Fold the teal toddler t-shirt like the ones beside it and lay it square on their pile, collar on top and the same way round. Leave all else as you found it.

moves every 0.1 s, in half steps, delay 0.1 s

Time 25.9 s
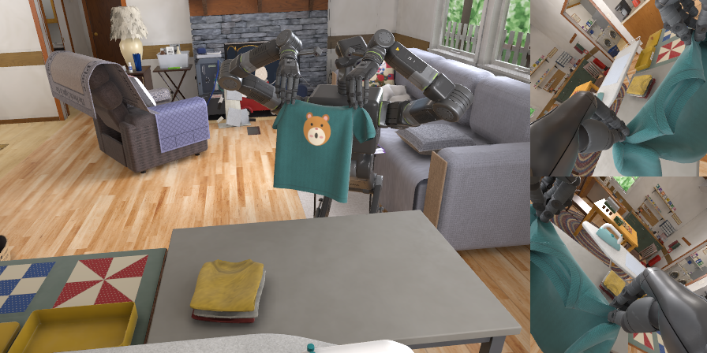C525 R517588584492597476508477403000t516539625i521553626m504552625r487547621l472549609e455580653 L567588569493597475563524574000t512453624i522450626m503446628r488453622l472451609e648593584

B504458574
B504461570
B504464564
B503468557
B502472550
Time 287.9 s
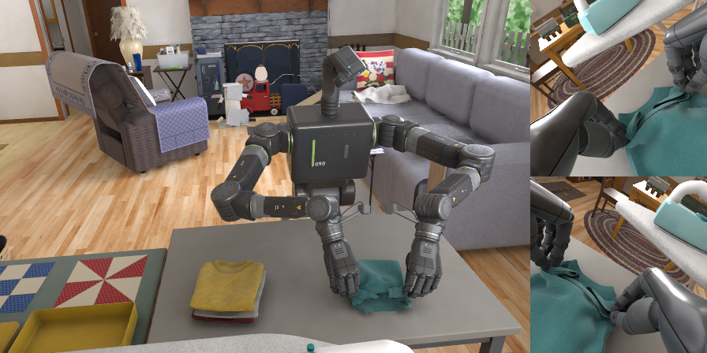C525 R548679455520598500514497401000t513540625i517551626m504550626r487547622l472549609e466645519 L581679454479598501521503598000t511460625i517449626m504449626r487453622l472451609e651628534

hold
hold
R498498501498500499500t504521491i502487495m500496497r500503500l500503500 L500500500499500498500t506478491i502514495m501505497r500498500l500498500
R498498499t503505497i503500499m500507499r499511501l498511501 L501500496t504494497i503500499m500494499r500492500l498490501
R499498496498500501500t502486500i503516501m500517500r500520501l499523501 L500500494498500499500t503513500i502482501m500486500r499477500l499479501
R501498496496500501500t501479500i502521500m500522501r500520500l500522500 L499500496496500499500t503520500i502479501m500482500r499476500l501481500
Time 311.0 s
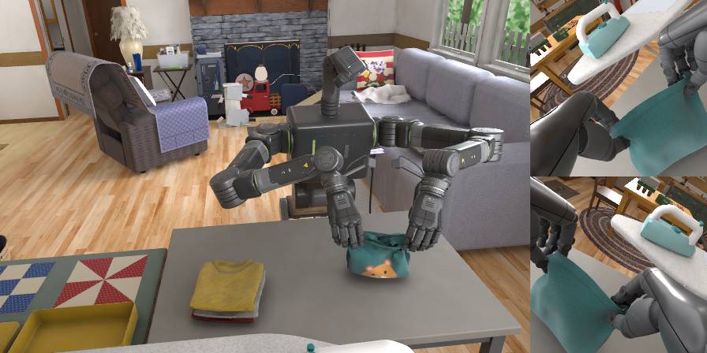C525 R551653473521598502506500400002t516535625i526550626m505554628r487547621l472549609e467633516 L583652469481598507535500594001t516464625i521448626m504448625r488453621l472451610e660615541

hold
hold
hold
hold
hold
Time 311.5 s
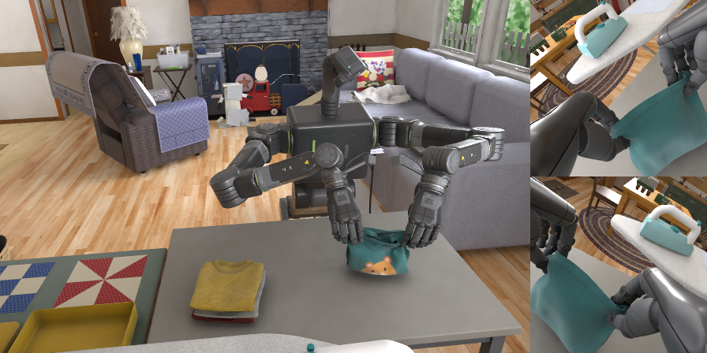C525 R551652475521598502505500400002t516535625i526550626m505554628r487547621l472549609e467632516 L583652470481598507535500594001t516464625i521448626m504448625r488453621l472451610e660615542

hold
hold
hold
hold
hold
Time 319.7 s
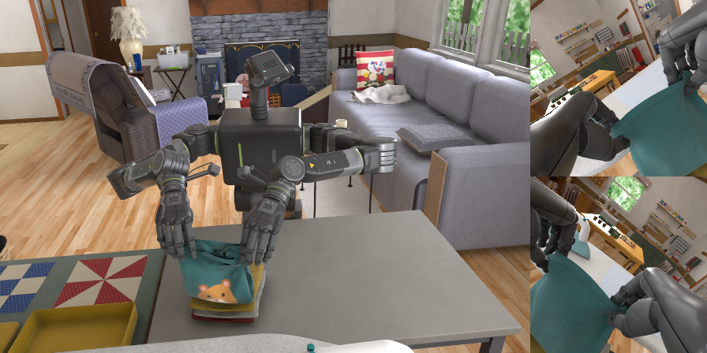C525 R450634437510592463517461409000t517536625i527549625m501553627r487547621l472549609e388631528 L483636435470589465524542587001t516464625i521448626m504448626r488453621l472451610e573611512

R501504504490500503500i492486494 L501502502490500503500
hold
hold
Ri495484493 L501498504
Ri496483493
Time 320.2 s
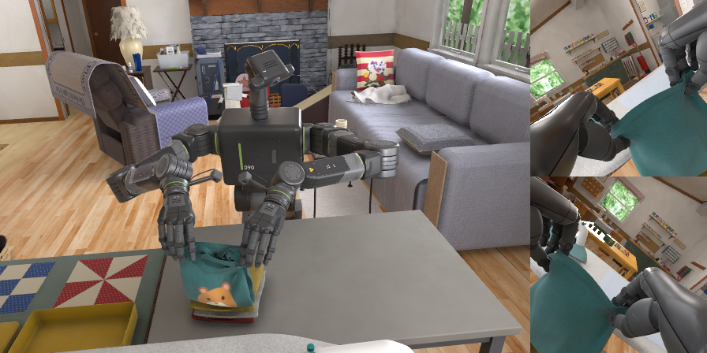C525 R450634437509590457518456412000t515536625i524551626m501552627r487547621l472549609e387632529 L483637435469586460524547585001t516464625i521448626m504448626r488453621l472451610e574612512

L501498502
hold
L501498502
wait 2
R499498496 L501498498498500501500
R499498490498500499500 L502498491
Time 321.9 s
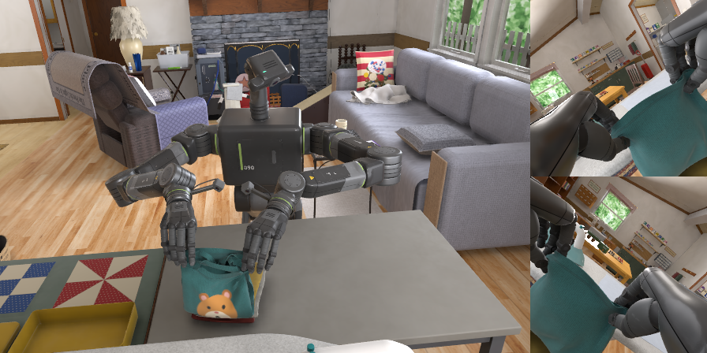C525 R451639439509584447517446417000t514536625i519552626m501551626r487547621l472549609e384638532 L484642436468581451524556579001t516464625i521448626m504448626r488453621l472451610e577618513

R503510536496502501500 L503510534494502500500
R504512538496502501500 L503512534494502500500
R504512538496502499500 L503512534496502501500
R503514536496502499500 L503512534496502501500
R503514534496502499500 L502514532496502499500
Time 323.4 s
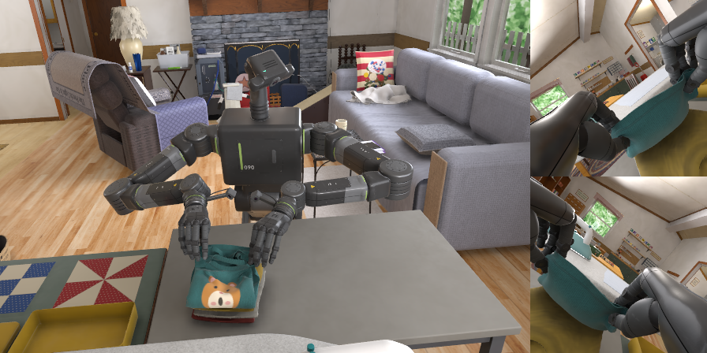C525 R453655465509578438512437423000t514536625i519552626m501552626r487547621l472549609e375653546 L485657460468576444530565570001t516464625i521448626m504448625r488453621l472451610e587632518

R501518520498502499500 L503518520499500498500e502508501
R502516516 L502514516e500504500
R502514514 L502512514499500498500
R501510510 L501508510
R502506508 L500506508
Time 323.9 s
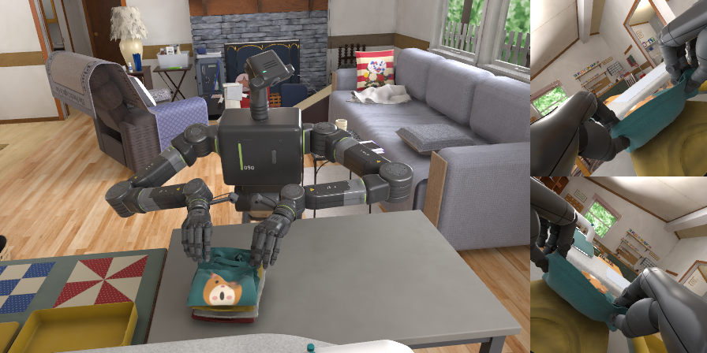C525 R453660469509577437510436424000t514536625i519552626m501552626r487547621l472549609e375656548 L486661464469576443530565570001t516464625i521448626m504448625r488453621l472451610e587635519

R502502506
hold
L501498502
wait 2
R502502506499500498500 L502502506
R503506510 L503504510499502498500
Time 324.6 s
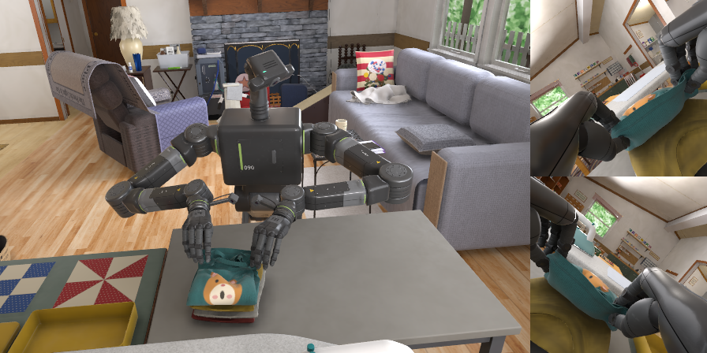C525 R454661470509577437510436424000t514536625i519552626m501552626r487547621l472549609e375657549 L486662464469576443530565570001t516464625i521448626m504448625r488453621l472451610e587635519

R504510514501500498500 L504508514
R504512515503500497500 L504508515501500498500
R504514515503500497500 L505512517503500497500
R504514515504500499500 L502512516505500497500
R502512514506500498500e497498503 L502512514
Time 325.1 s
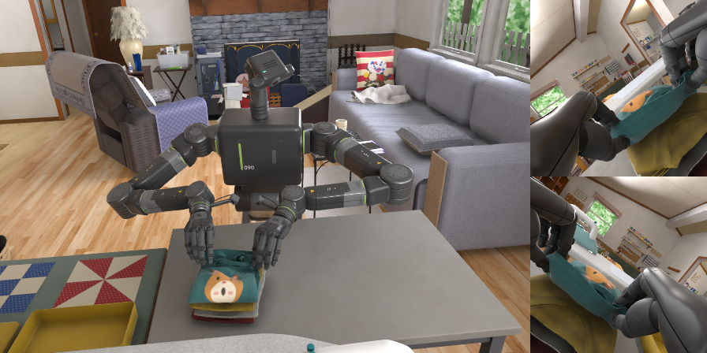C525 R455665473511578439509438422000t514536625i519552626m501552626r487547621l472549609e375659551 L487665468470578445532562571001t516464625i521448626m504448625r488453621l472451610e588636519

R501508510e497496503 L501508510504502499500
R500504506e498498501 L500504506
R501502504502500499500 L501500504502500499500
hold
L501500502
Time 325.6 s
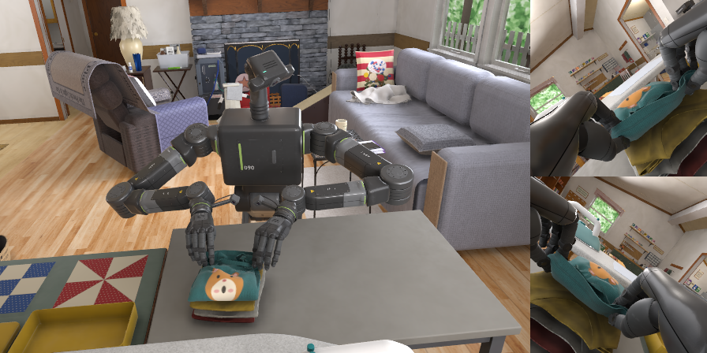C525 R455666474511580441508440421000t514536625i519552626m501552626r487547621l472549609e374659551 L487666469470579447533561572001t516464625i521448626m504448625r488453621l472451610e588636520

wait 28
Rt504529488
R499498502t503522491i501488495m503494496r500504501l499504500 Lt502478491i499511495m500503497r500496501l500496500
Rt502506497i502502499m502504498r500511501l498513501 Lt500494497i500496500m500494500r500489501l499491501
Rt501493499i502512500m501512499r500514500l499520501 Lt499507499i500490499m500488500r500486500l499484501
Rt500490500i501515500m501513499r500514500l501514500 Lt499511500i500486500m500487500r500485499l501485500
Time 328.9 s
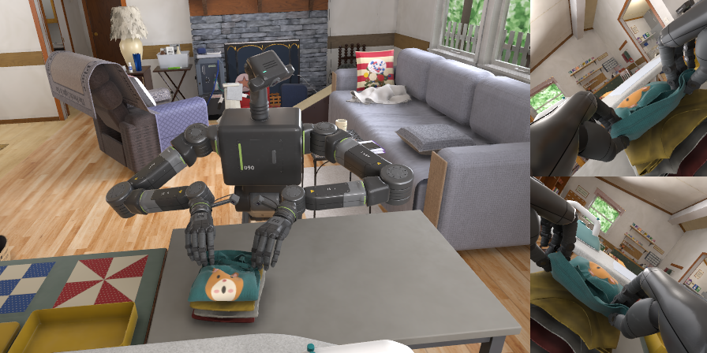C525 R454666474511580441508440420006t515536624i521557626m503558625r487557622l471562610e374659551 L487667469470579447533561572006t515463624i521442626m504442625r488443622l471442610e588637520

Rt500489501i500512499m502511500r500508499 Lt499512500i500489498l501490499
Rt500494501r500505500l501502499 Lt500506500i500492498r500494500l501495499
Rt500497500i500500499m501501500 Li500500499m500499500
Ri500498500m500498500 Lt500504501i500502501
R500496500 L498496501t500497500i500499501r500502500l500502500
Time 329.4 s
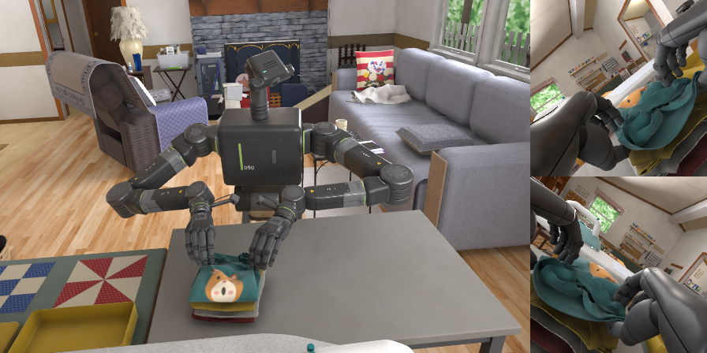C525 R454666475511580441508440420026t515527624i521567625m504567625r487566622l472569609e374659551 L487666469470579447533561572024t515472624i521432625m504433625r488433622l472431609e588636520

R501492498t500504500i500501500m499500500r500497500l500497500 L498494499t501488497i500502499m500503499
R501492496t501509498i500499499m500499499 L497492497502500499500t502479494i500507497m500505498r500502500l500503500
R501494498502500499500t501513497i500496499m500498499l500497500 L497492497t502485496m500504499
R502494499504500499500t501509498 L498494501504500499500t501494499i500503500r500501500
R501494502506500498500t500504499i500498500 L499494502504500499500t499503502i500498501r500502500l500502500
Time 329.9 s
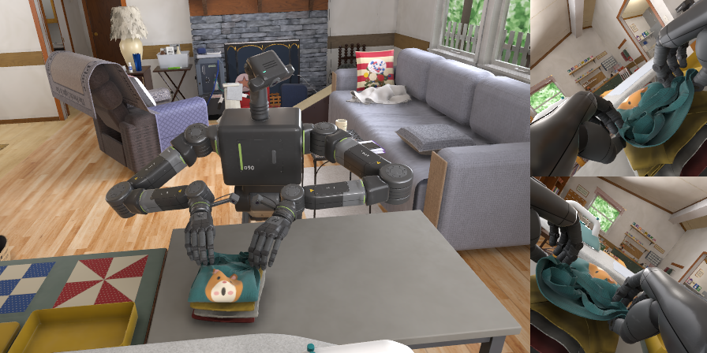C525 R455665473512581442508441420012t516538622i521564624m504565624r487563622l472566609e374658550 L486666469471581449533559574002t517455619i521438623m504438624r488436622l472434609e588635519

R501494504506500500500t500500501r500499500l500498500 L499494504506500500500t499506503m500500501r500503500l500502500e497484497
R502494506508500500500t500497501i500501500r500498500 L500496506508500500500t499507503i500498501r500503500l500502500
R503496510510500499500t500497501 L501496510512500499500t499506502i500498501l500502500
R502498516512500499500t500497501i500501501l501499500 L502498516514500498500r500502500
R503498518514500498500t500497501m500500501 L501498518514500498500t500503501l500502500
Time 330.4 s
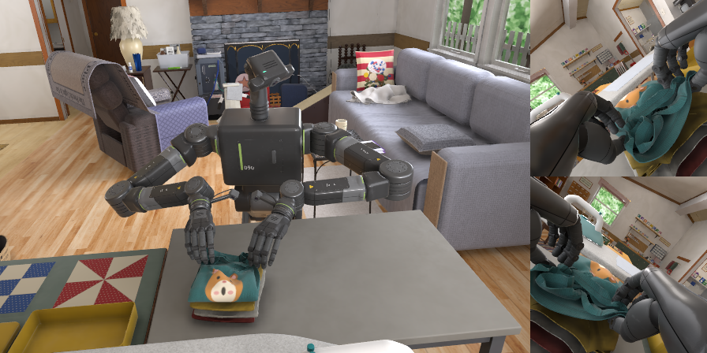C525 R455665476512585449508448415015t516535623i521565625m504565624r487561622l472564609e374656548 L486665471471585456534552579012t515463623i521435625m504438625r488439622l472437609e587631518

R501500520514500498500 L501500520512500499500
R501500520512500499500r500499500l500499500 L501500520512500499500t500502501i500499501
R501500518510500499500m500499500 L503500518510500499500
R502498514508500500500 L502498514508500500500t500501500
R501498510r500499500 L501498510m500501501r500501500
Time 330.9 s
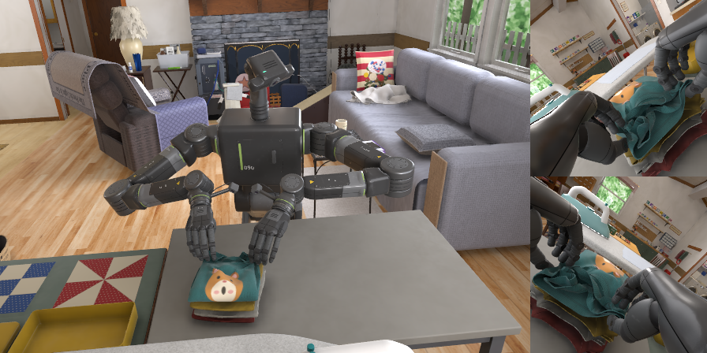C525 R455666480513590459507458410017t516533624i521565625m504564625r487560622l473562609e374654547 L486666475472589465534543584015t515466624i521433626m504438625r488440622l472439609e588629518

R502498506502500501500 L502498506502500499500
R501498504 L501498504m500501500
hold
hold
R500496508 L503496503
R502494514t500498500i500501500m500501500r500502500l500501500 L507492504t500502500m500498500r500498500l500499500
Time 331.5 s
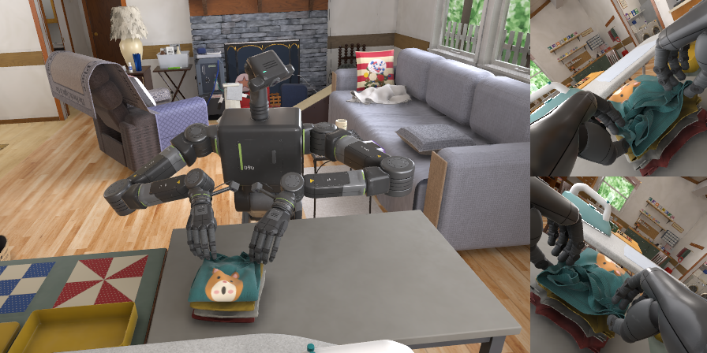C525 R455666481512591460507459409017t516533624i521565625m504564625r487560622l473562609e374654547 L486666476472590466534542584015t515466624i521433626m504439625r488441621l472439609e588629518

R501488518502500499500t499495501i500502500m500503500r500506500l500505500 L510486506502500499500t500506500i500499499m500495500r500494500l500494500
R501480518504500499500t500493501i500502500m500504500r500508500l500508500 L510478506504500501500t500508500m500494500r500491500l500492500
R499470511514500498500i500502500r500507500l500507500 L507470502515500500500m500495500l501492500e505466503
R499464502524500498500t500497500 L504466499522500498500r500496500e498452499
R497464497524498498500 L499468496524500496500
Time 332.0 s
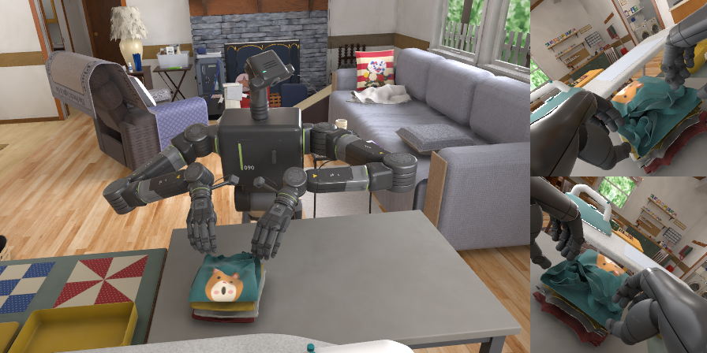C525 R455661485513593467507466406027t515526625i521568625m504568625r487568622l473570609e375650544 L488661477472592473534536587026t515474624i521432625m504432625r488432621l472430609e590622519

R499474496523496500500 L497476497523502494500
R497478490521494501500e508470481 L497478495521502493500
R498480486521492501500 L495478495519502493500
R497482480520488499500 L492482494519504493500
R498486476518484499500 L491486490518504491500
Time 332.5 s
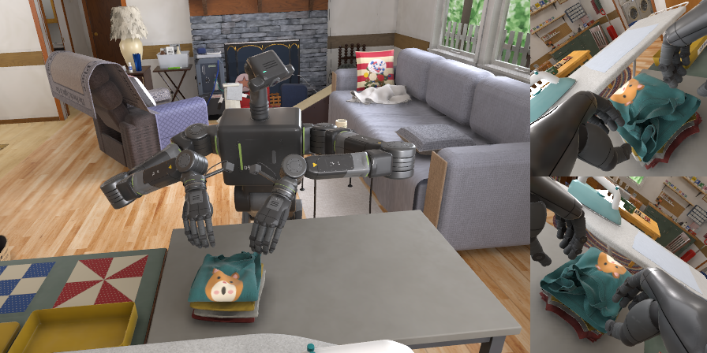C525 R455655483515598488512486402028t515526625i521568625m504568625r487569622l472571609e377643539 L488655476478597493537516592027t515474624i521432625m504432625r488431622l473429609e585614517

R497490472516482500500 L489488488516504492500
R497492472515484500500 L489490490513504493500
R499494480510488499500 L492494494509504494500
R501496487504490499500 L495496497505504495500
R500496494 L498496501
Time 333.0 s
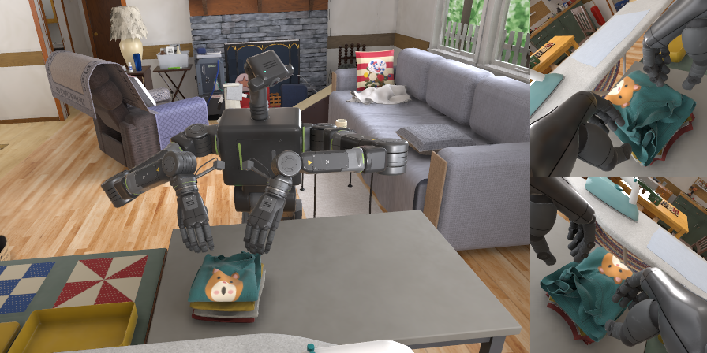C525 R454653476516599504526499403028t515526625i521568625m504568625r487569622l472571609e380640536 L485653474485599506541501591027t515474624i521432625m504432625r488431622l473429609e579611515

R500498500500500500500
hold
hold
R507502502500498500500t500501500i500499500m500499500r500499500l500499500 L497500497501500502500t500504500i500497500m500497500r500497500l500497500
R513506503498494499500 L494500493
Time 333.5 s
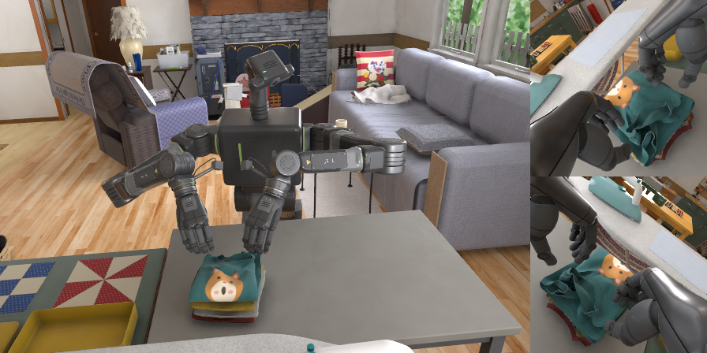C525 R454653476516599504527500404027t515526625i521568625m504568625r487569622l472571609e380641536 L485653473485599506541501591029t515475624i521431625m504431625r488431622l473428609e579612514

R522512505496492499500 L491502490499500504500
R524518506496490499500 L489506488498502507500r500499500
R524524506496490499500 L491510490498502507500
R518524504498494499500 L494512491497500505500
R511526503498496499500 L497514497
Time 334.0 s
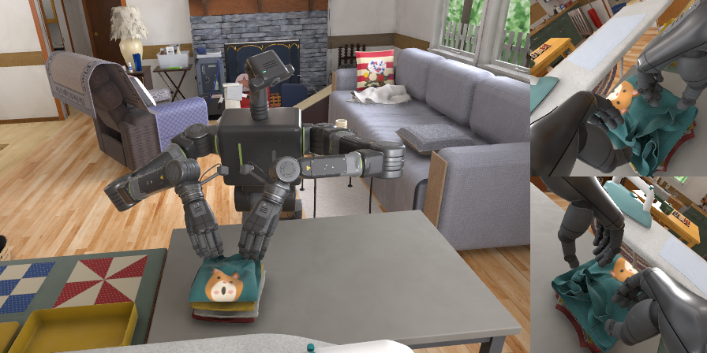C525 R460659476517599502535496406026t515526625i521567625m504567625r487568622l472570609e381645536 L482656470481598505542504591034t515478624i521429625m504429625r487428622l473426609e578614513

R505528503 L498518501
R501528502 L501522502
R501528502 L501524502e502508499
R501524502 L501520502
R499516502 L501514502
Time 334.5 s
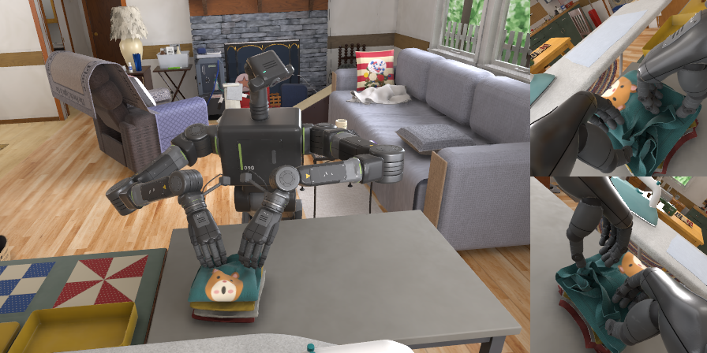C525 R461667476517599501536495407026t515526625i521567625m504567625r487568622l472570609e381649538 L482662470480598505542504591034t515478624i521429625m504429625r487428622l473426609e578617513

R499508502 L501506502
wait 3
Rm499501501
hold
Rr501500500
hold
hold
Rm500502501
hold
Rt500501500i500499500r499499500l500499500 Li500499500
R499504504496500501500t500506500i500495500m500496501r499495500l500495500 L501498504498502501500t500496500i500503500m500505500r500505500l500504500
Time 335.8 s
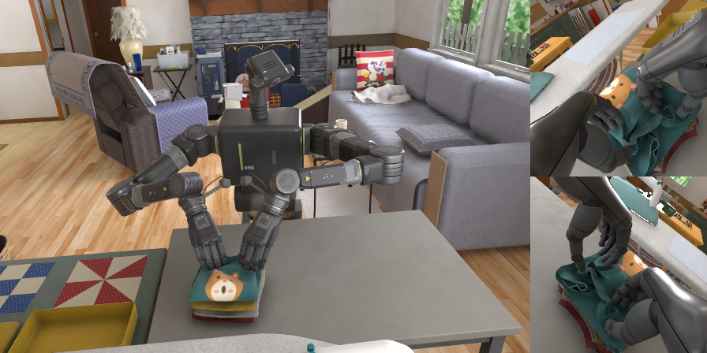C525 R461667476517599501536494407025t515527625i521567625m504567625r488568622l472570609e381649538 L482663470480598505542504591034t515478624i521429625m504429625r487428622l473426609e578618513

R498500509485500500500 L502496506494502502500
R497500511484500500500t500505500i500495500m500496500r500495500l500495500 L502496506m500505500r500505500l500504500
Rt500505500i500494500m500494500r500495500l500494500e490498511 L500496508t500497500i500503500m500505500r500505500l500505500
R498500507t500505500i500494500m500494500r500495500l500494500 L502498508m500505500r500505500l500505500
R498500507t500505500i500494500m500495500r500495500l500494500 Lt500497500i500503500m500505500r500505500l500505500
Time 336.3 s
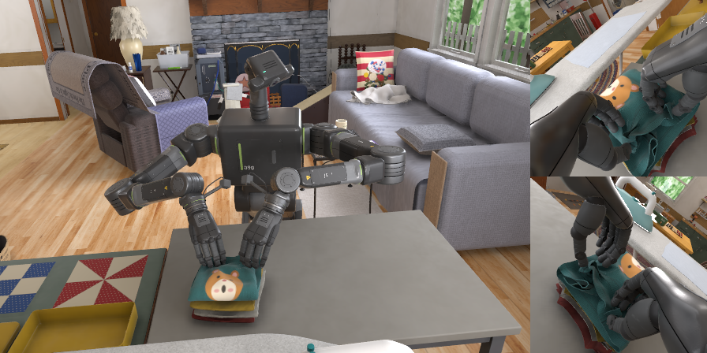C525 R460667477517598492536486408009t515535625i521559626m504560626r487560622l472561609e378650541 L482662471480598502543507590022t515473624i521434625m504437625r487437622l473433610e579618514

R498502507t500505500i500494500m500494500r500495500l500494500 L503500505t500497500i500503500m500505500r500505500l500506500
R498500507t499505500i500494500m500494500r500494500l500494500 L502498506t500497500i500503500m500505500r500505500l500506500
Rt499506499i500493499m500494499r500494500l501494500 L502498508t500497500i500503500m500505500r500505500l500506500
R500502506t500507499i500492498m500493499r500494500l501494500 Lt500496500i500503500m500505500r500505500l500506500
Rm500493499r500494499 L502498506t500496500i500503500m500505500r500505500l500506500
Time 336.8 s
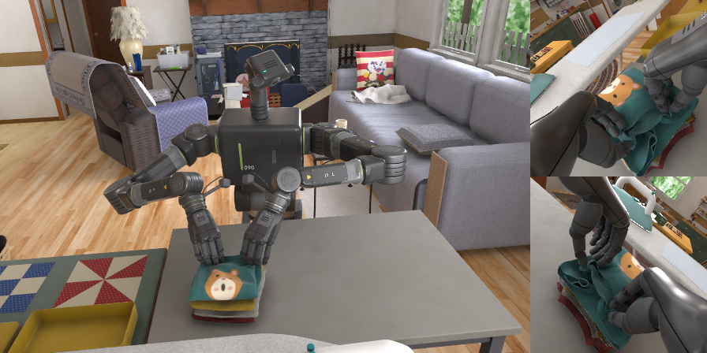C525 R460667478517598492536486408000t515539625i522553626m504555626r487553622l472551610e377650542 L483663472480598502543507590012t515469624i521438625m504445625r487444622l472443610e580618514

Rt500507498i499495498m500497498r501494499 L502498506t500496500i500503500m500505500r500505500l500506500
R499502502t501514495i498491497m501495497 Lt500496501i500503501m500505500r500505500l500506500
Rt501521492i498487495m501493496 Lt500496501i500503501m500505500r500505500
Rt502521492 Lt500495500i500505500m500504500r500504500
Lt500493500i500507500
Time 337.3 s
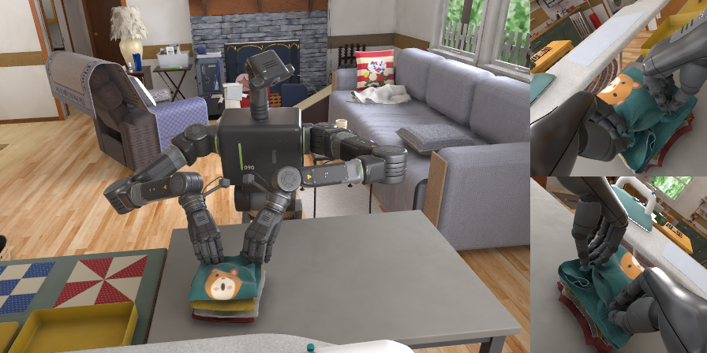C525 R459667478517598492536486408000t515541625i521553626m504554626r488548622l473549610e377650542 L483663472480598503543507590000t515463625i521443626m504452626r487452622l472450610e580618514

Lt500493500i500507500
Lt500493499i500508498
Li500506498
Lt501488495i499508497m500503498
L501498502t502481493i499510496m501505497
Lt502477491i499512495m501505497
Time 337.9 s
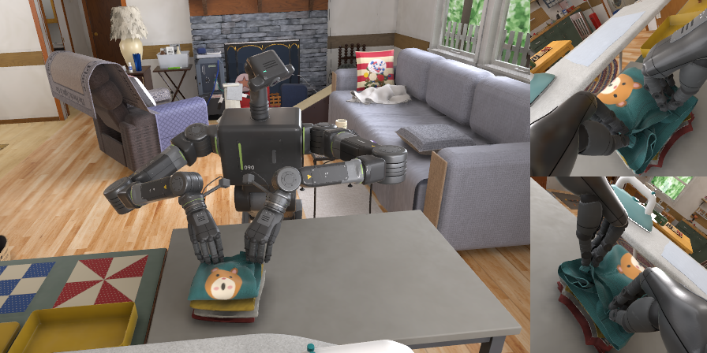C525 R459667478517598492536486408000t515542625i521553626m504553625r488547622l473549610e377650542 L483663472480598502543507590000t515462626i521449626m504454625r487453622l472451610e580618514

hold
hold
hold
hold
hold
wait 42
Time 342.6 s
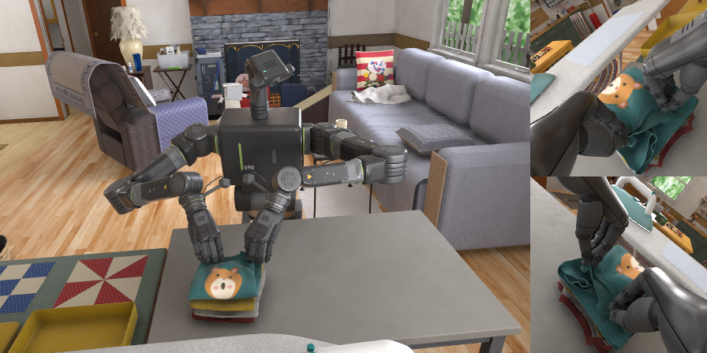C525 R460667478517598492536486408000t514542625i521552626m504553625r488547621l473549610e377650542 L483663472480598502543507590000t515461625i522450626m505455624r487453622l472451610e580618514

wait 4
R499496502500502500500 L501494502498500501500
R499492502 L501490504
R501486502498500501500 L500486506496500499500
R501480504494500502500 L499486511492500500500
R500482508492502502500 L501492518490500501500
R499488513492502500500 L502496522488500501500
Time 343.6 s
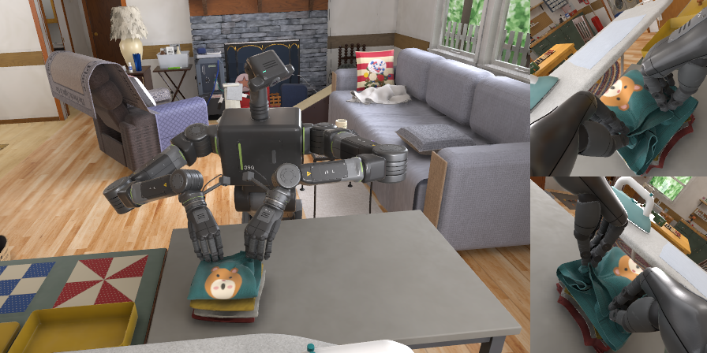C525 R459665479516598489535484408000t514542625i521552626m504553625r488547621l473549610e377649542 L483660474479598498543511590000t515461625i522450626m505455624r487453622l472451610e581617515

R500494516490500501500 L500500525484500500500
R498498517488500501500 L499502527484500500500
R498502517488500501500 L498506525484500500500
R500504516490500501500 L499508521484500502500e504508501
R499506513492498502500 L500508516488500501500
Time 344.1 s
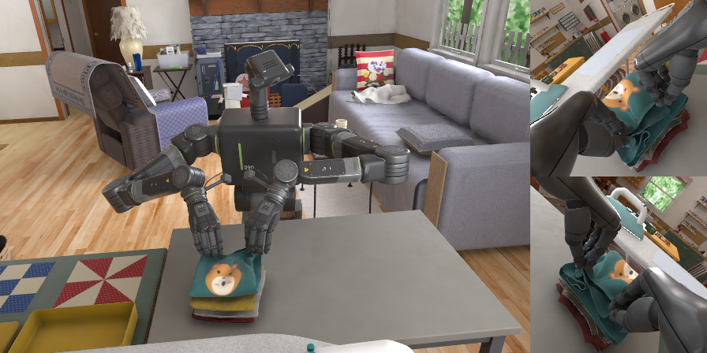C525 R459664482516597480535475410000t514542625i521552626m504552625r488547621l473549610e374651545 L482661479479596484542524587000t514461625i522450625m505455624r487453622l472451610e583619515

R500504508494500502500 L499504513492500500500
L500502508496500501500
hold
hold
hold
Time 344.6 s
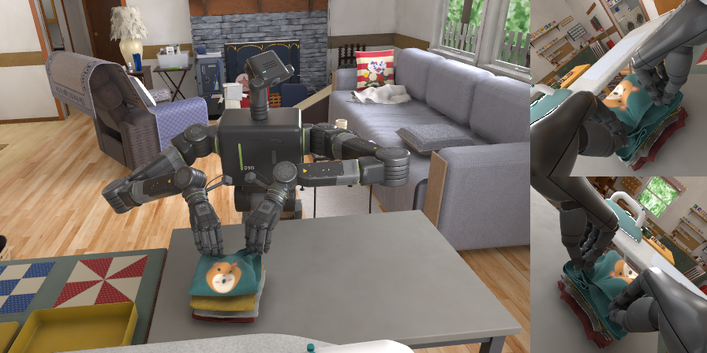C525 R459665483515596476535473410000t514542625i521552626m504552625r488547621l473549610e374652546 L482663481478595479542529586000t514461625i522450625m505455624r487453622l472451610e583620515

R501498502
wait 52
R500500500500498500500 L502500501
R500502500 L504504501
R500504500502498499500 L506508500
R500506500504500499500 L506510500502500499500
